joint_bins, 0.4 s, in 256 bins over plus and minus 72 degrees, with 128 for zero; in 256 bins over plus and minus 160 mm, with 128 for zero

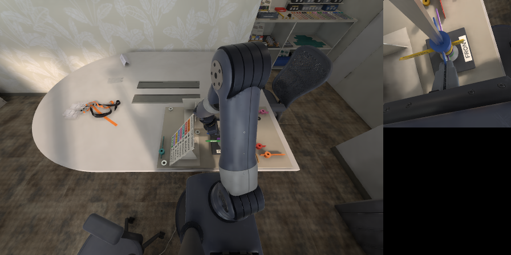R joints -17 38 108 -38 49 -44, 408 -6 172, 0 -49 -87, -100 0 0, 2. Torso joints 545. Base. Head 0 56. Camera 12 154 818, 56 0 -83, 0 -100 0

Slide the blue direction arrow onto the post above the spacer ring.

128 129 128 128 127 129 41 128 128 128 128 128 128
